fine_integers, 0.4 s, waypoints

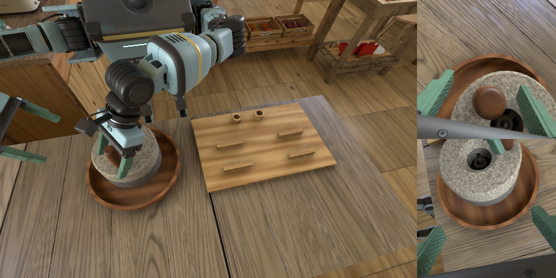R 517 -277 215, 8 59 -80, 99 -13 1, 110. L 609 -133 190, 28 -47 -84, -86 -51 0, 81. Base. Camera 877 26 634, -52 16 -84, 26 97 3
51747,-27694,21517,-19868,-17521,-6592,11000,60907,-13274,19027,24122,-13653,7115,8053,0,0,0

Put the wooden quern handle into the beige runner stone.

51747,-27707,21505,-19867,-17519,-6591,11000,60267,-12232,21340,24101,-13631,7143,11000,4,5,1
